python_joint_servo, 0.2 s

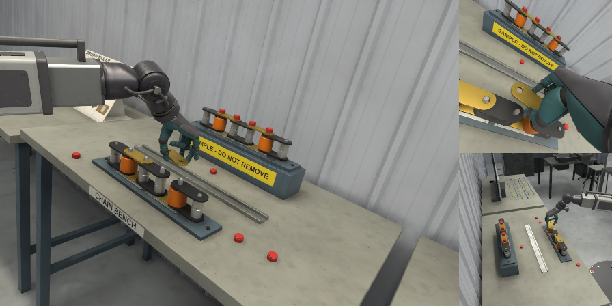R joints 15 97 68 12 -60 -12, 690 -120 984, 2 8 -100, 100 -8 1, 10, tips 16 27 122, 22 75 124, 5 29 74, -12 72 120, -28 85 105. Torso joints 617. Base. Camera 178 -720 1311, 73 59 -35, 68 -71 21
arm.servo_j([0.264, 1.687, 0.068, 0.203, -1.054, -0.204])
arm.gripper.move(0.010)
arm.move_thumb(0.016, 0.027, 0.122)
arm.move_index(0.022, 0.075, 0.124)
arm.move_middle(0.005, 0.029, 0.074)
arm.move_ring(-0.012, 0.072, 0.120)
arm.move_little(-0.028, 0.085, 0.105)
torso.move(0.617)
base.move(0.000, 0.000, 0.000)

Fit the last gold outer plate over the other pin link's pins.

arm.servo_j([0.346, 1.665, 0.073, 0.390, -1.127, -0.530])
arm.gripper.move(0.000)
arm.move_thumb(0.015, 0.049, 0.114)
arm.move_index(0.021, 0.065, 0.123)
arm.move_middle(0.005, 0.028, 0.074)
arm.move_ring(-0.011, 0.061, 0.118)
arm.move_little(-0.028, 0.086, 0.106)
